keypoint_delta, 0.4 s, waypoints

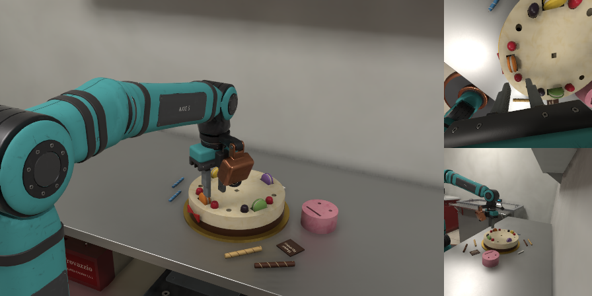R -12 576 994, 0 100 0, 82 0 57, 32. Camera 1489, 0 43 91, 100 -1 0

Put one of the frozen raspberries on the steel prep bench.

R500533501505500502494501494
